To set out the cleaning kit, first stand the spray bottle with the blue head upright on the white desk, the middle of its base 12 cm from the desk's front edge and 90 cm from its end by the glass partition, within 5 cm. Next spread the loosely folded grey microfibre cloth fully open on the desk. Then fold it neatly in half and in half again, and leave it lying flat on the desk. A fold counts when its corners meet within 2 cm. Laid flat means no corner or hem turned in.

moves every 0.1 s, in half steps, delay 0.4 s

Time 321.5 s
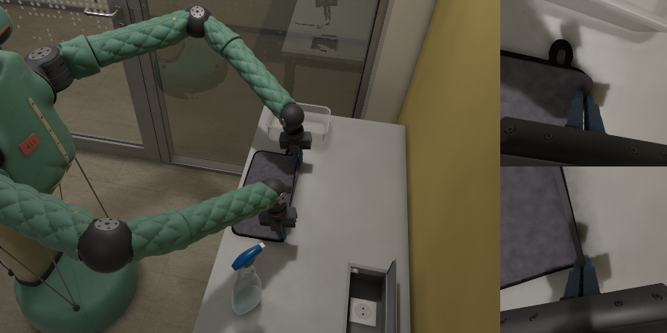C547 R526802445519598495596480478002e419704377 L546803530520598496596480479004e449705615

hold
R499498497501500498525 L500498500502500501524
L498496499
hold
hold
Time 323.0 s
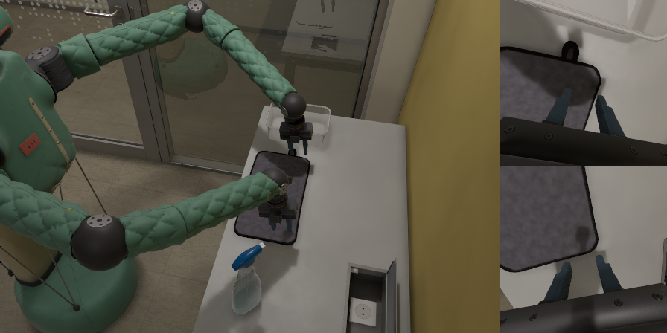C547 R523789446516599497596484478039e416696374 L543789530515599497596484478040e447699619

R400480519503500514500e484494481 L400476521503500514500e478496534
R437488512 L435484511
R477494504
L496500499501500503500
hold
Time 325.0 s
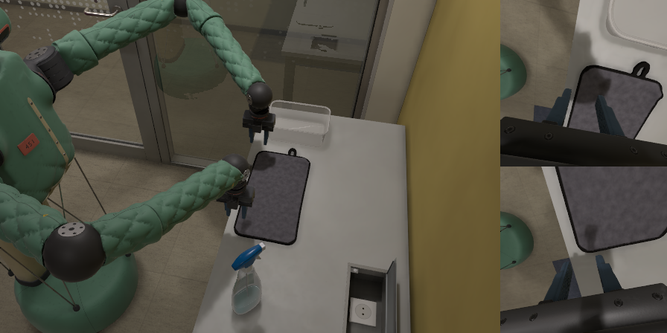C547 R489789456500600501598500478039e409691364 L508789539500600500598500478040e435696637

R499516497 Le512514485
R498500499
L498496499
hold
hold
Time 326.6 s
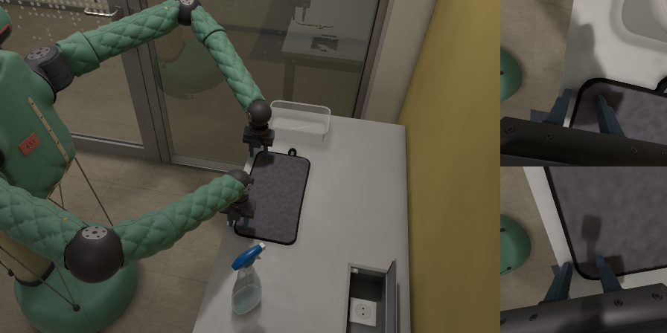C547 R490807460500600500598500478039e415702369 L508807541500600500598500478040e438704635

R508502497 L508500497
R508502497500500500490 L508500497500500500490
R509502495 L508502497
R509502495500500500495 L508502497500500500495
R510502495500500500495 L508502497500500500495
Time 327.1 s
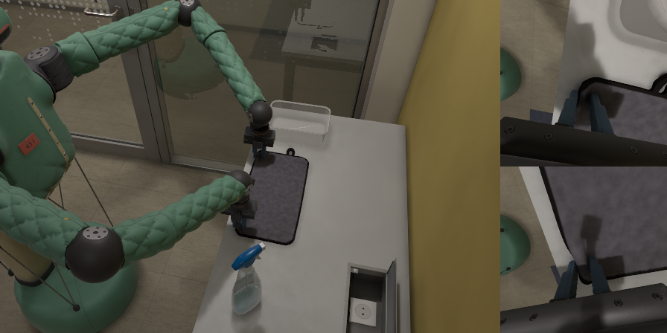C547 R491808460500600500598500478020e415703370 L509808540500600500598500478020e438704635

R508504497 L508502497
R505504498 L507502498
L503504499
R501502498 L500504500502500501490
hold
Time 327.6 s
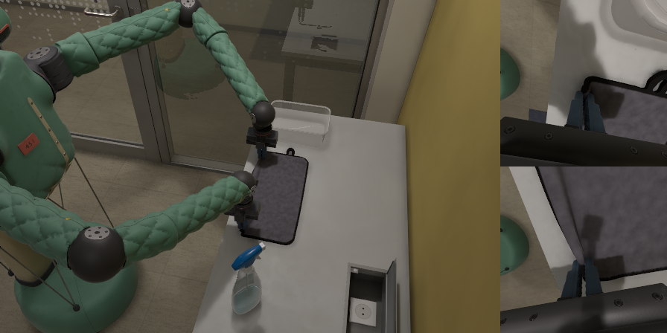C547 R494808459500600500598500478007e416704370 L511808540501600500598499478005e439705633

hold
R501498498 L500498500
R510478495 L510478497
R524454492 L524456494
R532440491 L532442491500500500500
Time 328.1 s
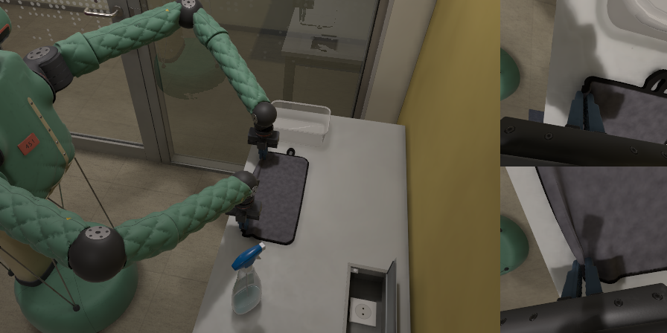C547 R494808459500600500598500478007e416704371 L512808539500600500598500478004e440705632

R536438490e512486524 L537438489e519486467
R546446488500502500500 L548444487e526488454
R557456486 L558454484e528496451
R565476482498500495500 L564476484498500495500e530508450
R569492482496500488500 L569494482498500489500e530516450
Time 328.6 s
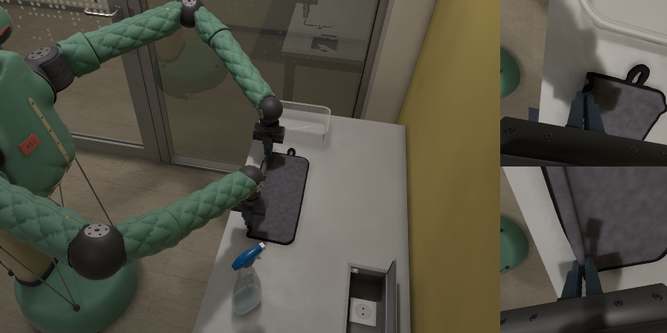C547 R500799457500600500598500478007e416702371 L518800538500600500598500478004e440703631

R567510483495500481500 L565510482497500481500e524522460
R563522482494500476500 L560520483496500477500e523528464
R548530487497500481500 L550528487495500479500e522530466
R536532490499500487500 L539532489497500486500
R529538492498500493500 L529538492
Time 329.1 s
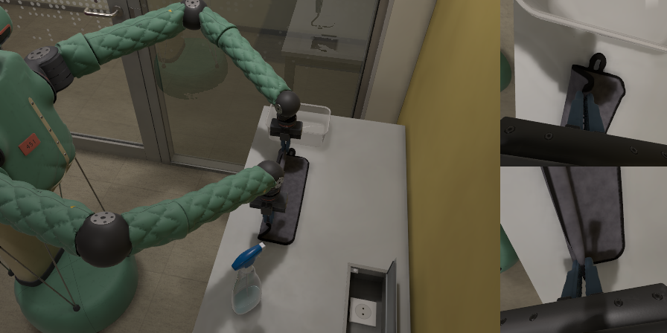C547 R517793454505600499597495477007e419699377 L535793534504600499597495478004e445700622

R520536493 L521536495
R510522497 L508522497
R501506498
L496494499
hold
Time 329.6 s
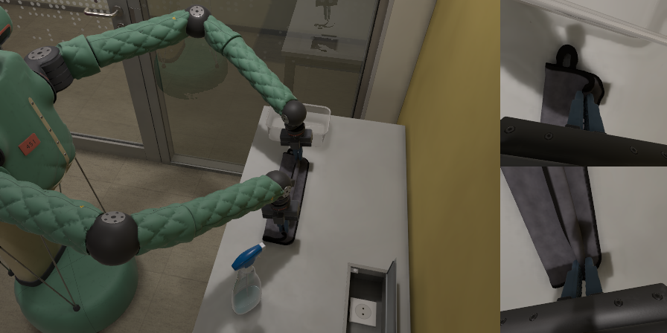C547 R528801451516599496596484478007e421704381 L546801532516599496596484478004e449705617

hold
hold
R497500501
R497498501 L496498499
hold
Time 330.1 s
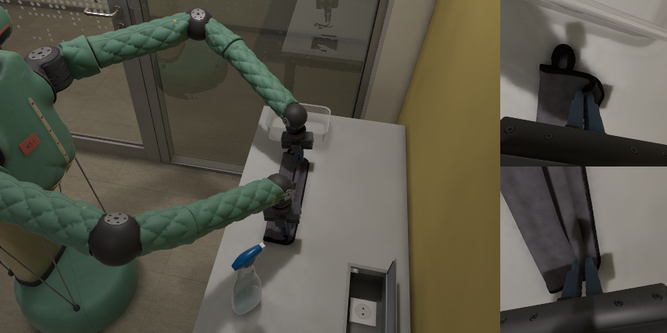C547 R529804450516599496596483478007e422707382 L547804531516599496596483478004e449707616

L498496499
hold
hold
hold
R503496497501500498509 L503496499501500498513
R508492497501500498523 L508492497501500498527
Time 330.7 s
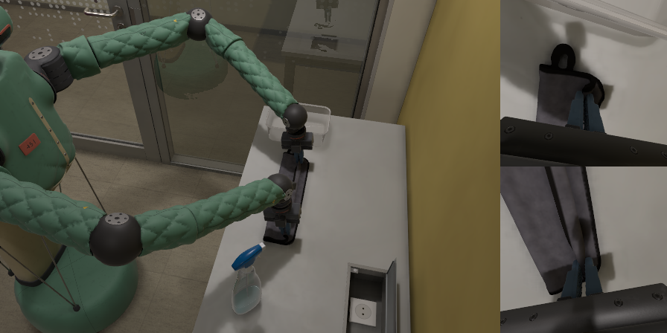C547 R529804451516599496596483478007e422707382 L547804531516599496596483478004e449707615

R510486495500500500500 L510484495
R508474497500500500509 L509474495500500500522
R503454499e507494516 L505454493e509494478
R489438500500500500500e501480509 L500438489500502500500e508482480
R454434508500500504500e491474490 L490436477503514503500
R420442514501500509503e485476477 L480452464505526509503
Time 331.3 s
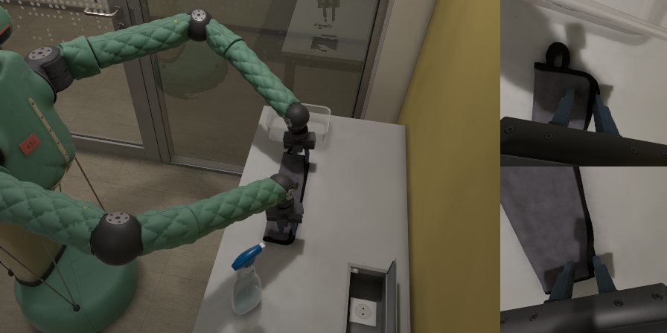C547 R531803450517599496596483478039e422707383 L549803531517599496596483478039e450707614

R400452519502500511500e481478471 L474462451505534510500
R392456522504500512500e479476470 L472468446506538511500
R391460522504500512500e477476470 L471472443506538511500
R390458517504500512500e477480470 L469472441506536511500
R386456507503500514500e470482460 L469476436506538511500
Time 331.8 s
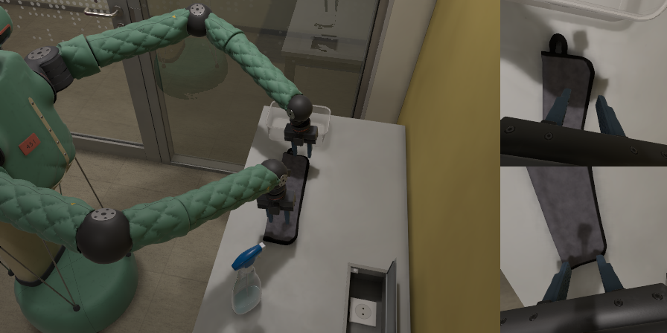C547 R520789452513599497597486478042e419698378 L547790525512599496593487466042e450701612

R388456495504502512505e469484460 L472480435507538509503
R391456481503514510500e459476452 L475484428506538507500
R397460468500528504508 L476486424507538503500
R399458456501534503500 L476490420507538503500
R404460449501534503503 L478494418506538502500
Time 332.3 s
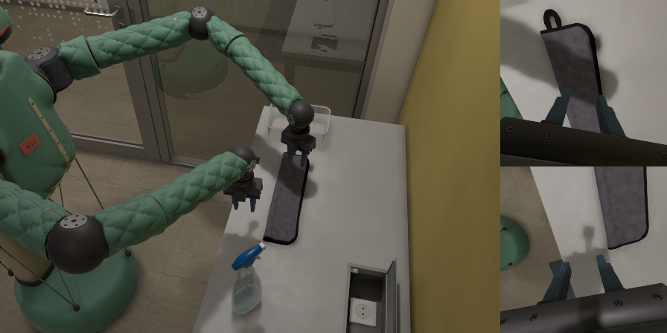C547 R492778456503600499597497477042e410688367 L540784510502600499577498436042e454699602

R405460441499534502500e432480437 L479498417506538502500e520514411
R406460439500534500504e427480439 L480498415506538500500e518510406
R407462440502532501500e425486439 L479496417508538501500e513514406
R410462439501532503500e422492442 L478498420507538503500e514518409
R408460438499534502500e417494442 L478498418506540502500e510518407
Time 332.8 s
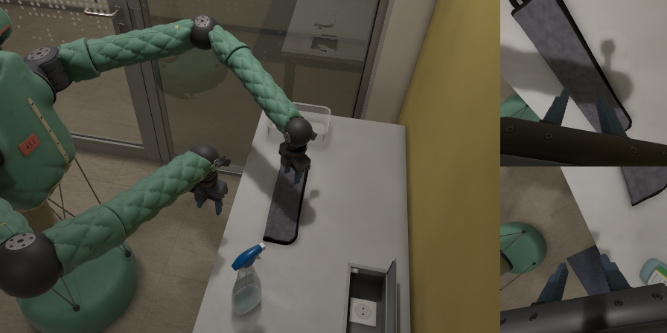C547 R466768447501600500589499454053e394679351 L535782489499600505550505413045e458699587

R412464444499532502500e420500447 L481496417506540502500e507518406
R445476465499520502500e452502468 L479496417506538500500e505518405
R479490488499508502503 L480496419506538500500e503522405
L483498423506538502500e499520405
L483500427506536502500
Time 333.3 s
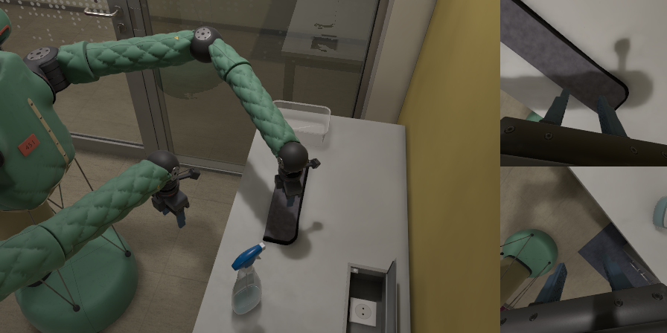C547 R443758430501600500571499430057e371673333 L529782467500599512516512402045e461698567

L487498452504524501500
L493494484
hold
L498496506
hold
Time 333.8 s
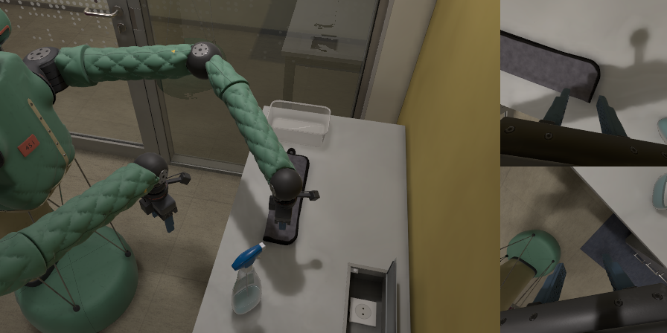C547 R438757427500600500567500426060e364673329 L525783446503598517483517403045e461700546

L499498502
hold
hold
R497496503
hold
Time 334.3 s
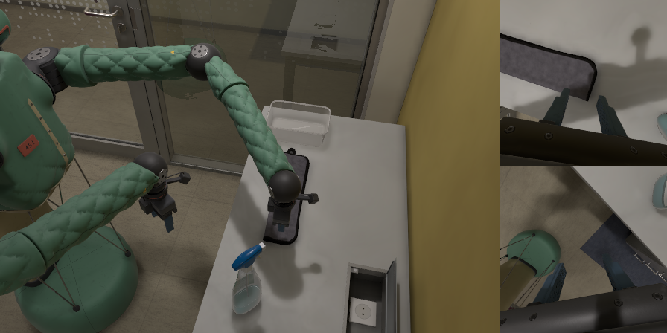C547 R438756427500600500567500426060e364673329 L525782445504598517481517403045e461700544

hold
R499496504 L499496504
L498496506
R499496504
hold
R499496504
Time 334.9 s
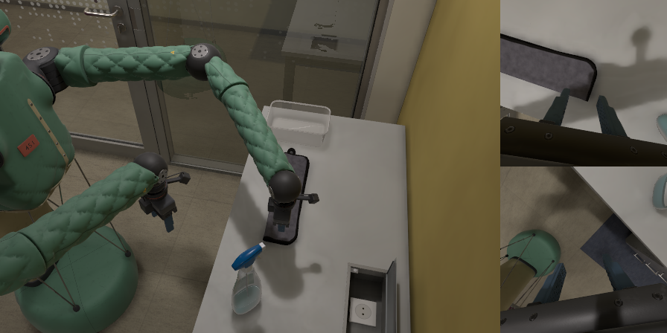C547 R438756427500600500567500426060e364673329 L525782445504598517481517403045e461700544

hold
L499512502
L499550502500504500500
L500582500e503562469
L500586500500504500500e502560468
L500574500e500552468
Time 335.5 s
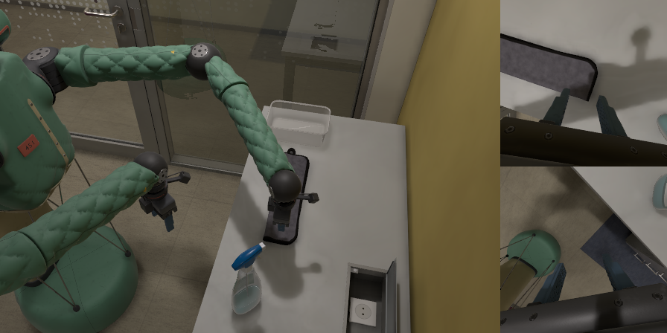C547 R438756428500600500567500426060e364673329 L525782446504598517481517403045e461700545

L497560501500502500500
L497544501
L499520502
hold
hold
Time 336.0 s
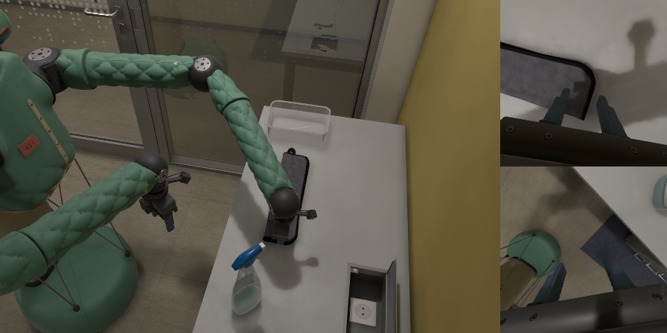C547 R438756428500600500567500426060e364673330 L525800445504598517479518404045e461709542

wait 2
L497498503
L497500503
L499504504
L499506504
L500506506500500500491
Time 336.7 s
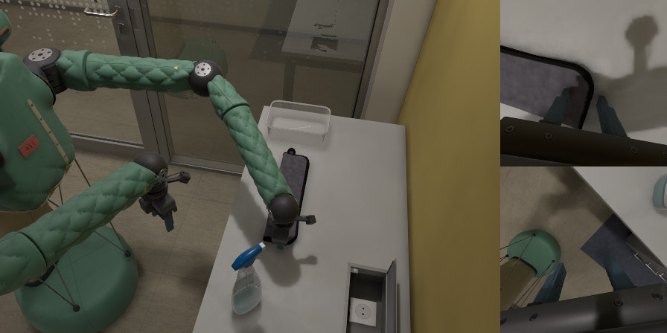C547 R438756428500600500567500426060e364673329 L525806445504598517478518404045e461713541

L499506508
L500504511500500500481
L501504513
L502502516501500498490
R497496503 L502502516
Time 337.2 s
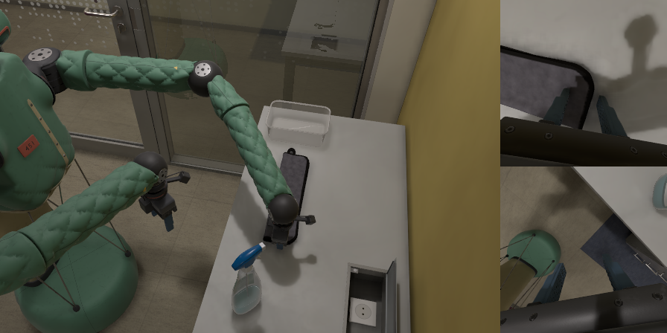C547 R438756428500600500567500426060e364673329 L525807445504599517478517404045e461714541

L501500513502500501493
L501502513
L501504513500500500495
L501502513500500500495
L501502513
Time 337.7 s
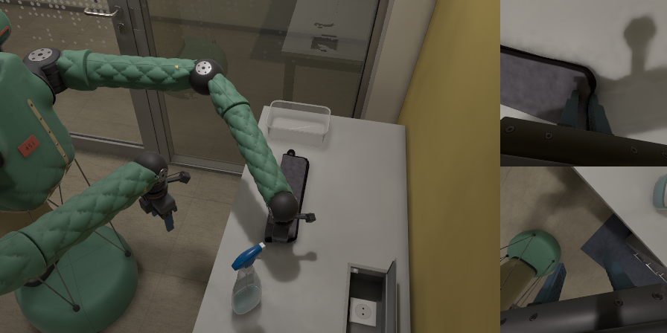C547 R438756428500600500567500426060e364673330 L526807448504598517478517404012e462714543

hold
hold
hold
L501474524496500500500
L506446545491500501500e503484546
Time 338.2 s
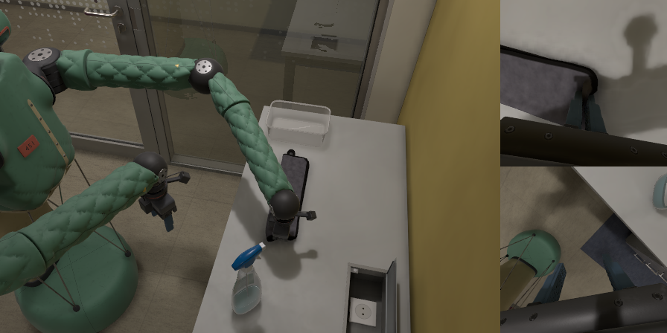C547 R438756428500600500567500426060e364673329 L526807450504598517478518404007e462714545

L513428559489500502500e502476561
L511426560489500502500e500478560
R497498501 L512434569486500503500e499486568
R499498502 L514444574486500503500e495492573
L518450585484500502500e494502581
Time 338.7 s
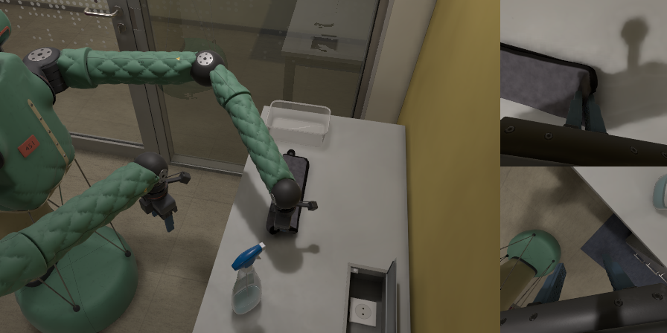C547 R438756428500600500567500426060e364673330 L527803454503599515478515404007e462711552

L518458591483500504500e491508584
L519470595483500506500e487512583
L519480595483500504500
L519490593483500504500
L519500593483500504500
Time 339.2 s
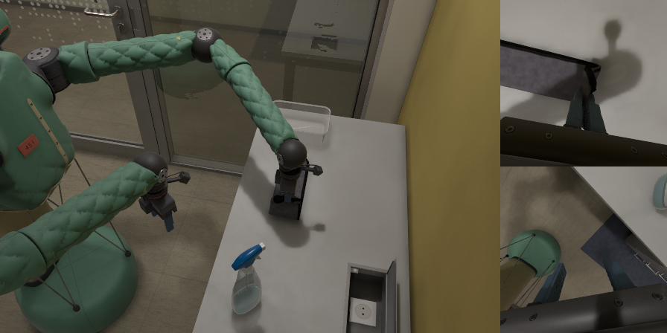C547 R438756428500600500567500426060e364673329 L531787472502600503478503403006e461703574

L518512591485500505500e482534562
L516518586486500503500e484530552
L517522588486500503500
L517526584486500503500
L516530575489500502500
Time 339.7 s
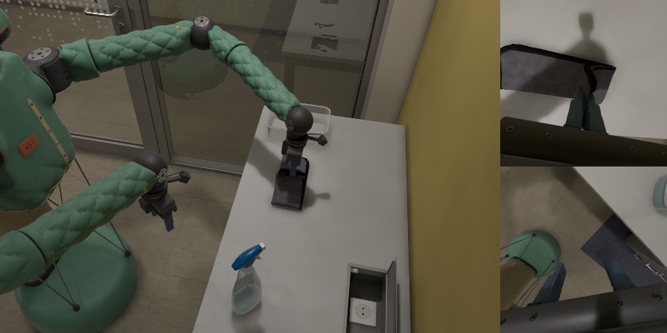C547 R438756428500600500567500426060e364673329 L537784499497599487478486403006e456707599

L512530563491500501500e492534520
L508534550e496530509
L507534542e503524499
L506538534
L505534530
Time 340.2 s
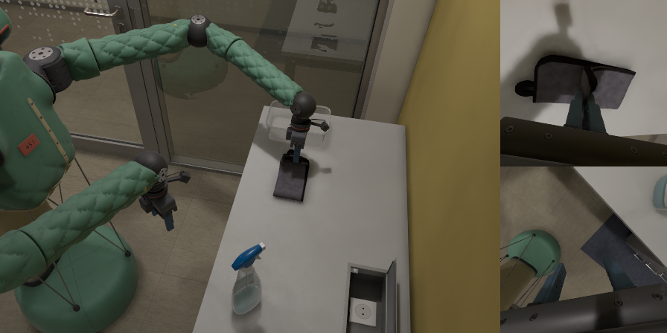C547 R438756428500600500567500426060e364673329 L541790519495597476478476405006e450714615

L502520518
hold
L497498501
hold
hold
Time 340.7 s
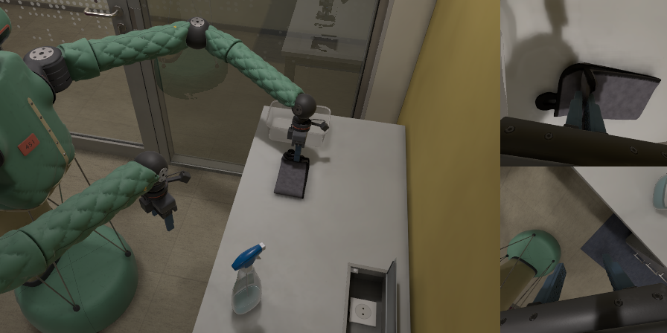C547 R438756428500600500567500426060e364673329 L544800530495597475478474406006e448719620

hold
L497496497
L498496495
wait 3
L498494506500500500512
L500492511500500500528
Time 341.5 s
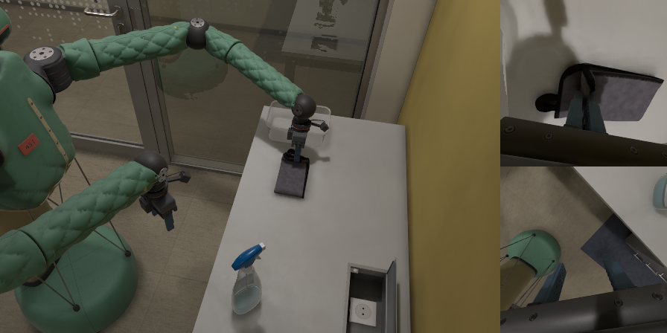C547 R438756428500600500567500426060e364673329 L544802530495597475478474406006e448720620

L501490513
L501484513500500500512
L500464511
L499444508500500500506
Re511506504 L493432508e502476494
L484426509504500500508e501470498
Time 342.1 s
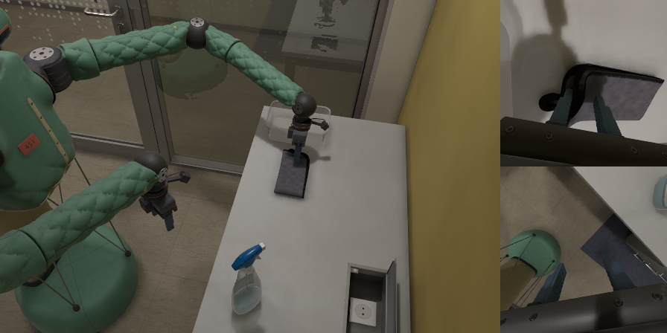C547 R438756428500600500567500426060e364673329 L544801532495597475478474406034e447720621

L464420516511500498500e491458512
L447416525519500497508
L441412531523500496500
L437410529523500496508
L437414529523500496500e480448518
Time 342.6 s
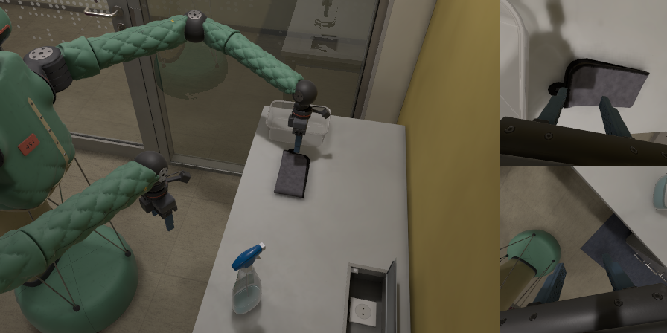C547 R438756428500600500567500426060e364673329 L543788535495597476478475406054e445713624

L442420529520500497500
L461446517513500499500
L483480506
hold
L500498500
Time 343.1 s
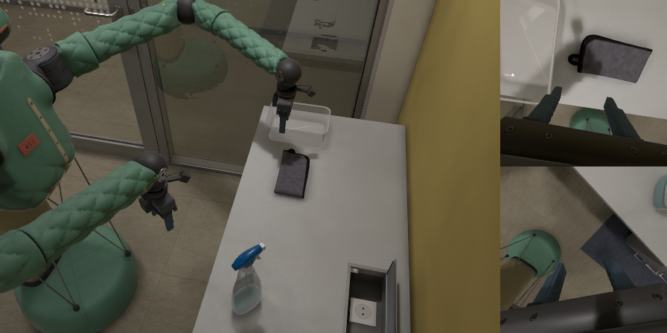C547 R438756428500600500567500426060e364673329 L530768541499600492478492403070e438699634

hold
hold
hold
hold
hold
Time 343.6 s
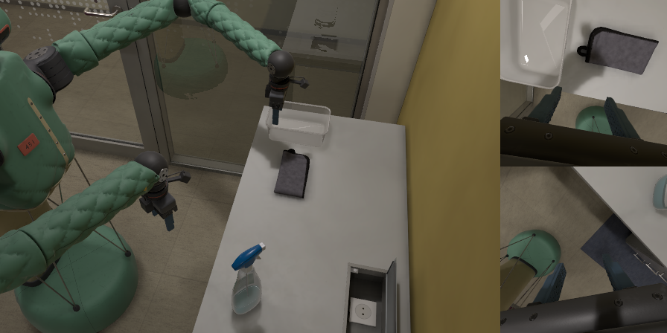C547 R438756428500600500567500426060e364673329 L524760545500600500478499402070e436695636

hold
hold
hold
hold
hold
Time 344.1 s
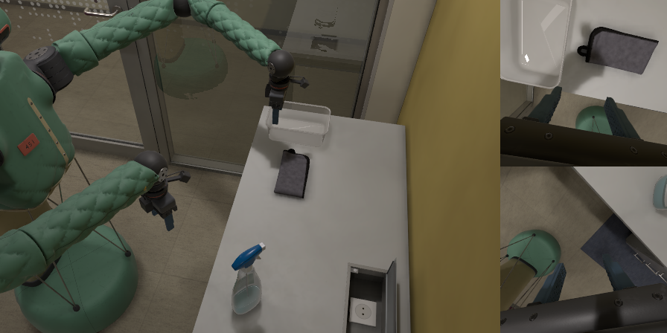C547 R438756428500600500567500426060e364673329 L524760545500600500478499402070e436695636

hold
hold
hold
hold
hold
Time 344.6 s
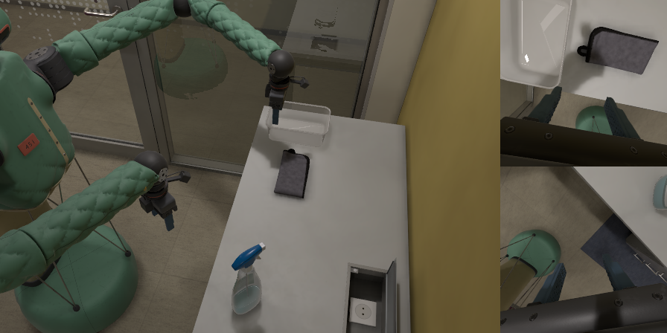C547 R438756428500600500567500426060e364673329 L524760545500600500478499402070e436695636

done
